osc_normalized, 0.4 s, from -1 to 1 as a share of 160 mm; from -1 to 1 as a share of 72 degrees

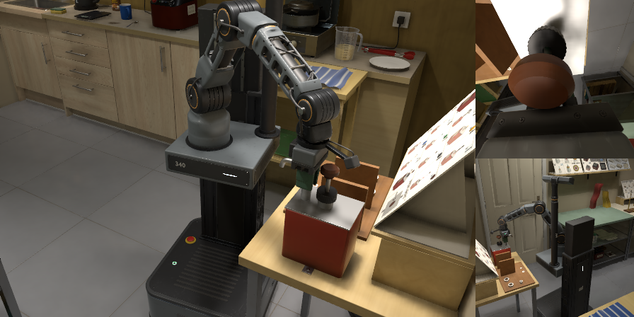R 365 388 203, 0 -2 -100, 98 -18 0, 20. Base. Camera 1191 515 748, -81 -29 -51, -35 94 1

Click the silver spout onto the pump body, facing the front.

[0.003, 0.006, 0.033, 0.006, -0.002, 0.000, 0.70, 0.000, 0.000, 0.000]
